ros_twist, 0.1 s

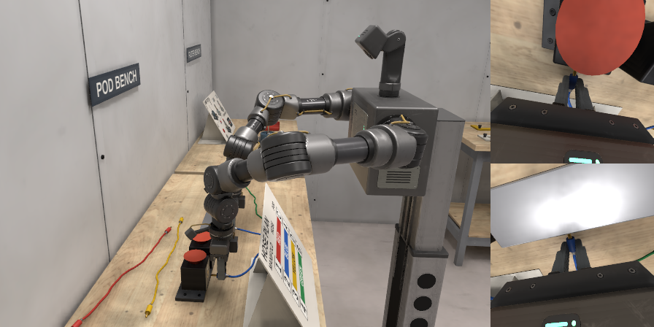R 546 48 51, 0 0 -100, -2 -100 0, 13. L 551 331 52, 0 0 -100, -3 -100 0, 13. Base. Camera 429 1339 733, 5 -94 -33, -100 -6 0

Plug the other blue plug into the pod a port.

right_twist: {linear: {x: 0.012, y: -0.009, z: 0.009}, angular: {x: 0.00, y: 0.00, z: 0.00}}
right_gripper: {position: 0.000}
left_twist: {linear: {x: 0.002, y: -0.008, z: -0.004}, angular: {x: 0.00, y: 0.00, z: 0.00}}
left_gripper: {position: 0.000}
cmd_vel: {linear: {x: 0.000, y: 0.000}, angular: {z: 0.00}}
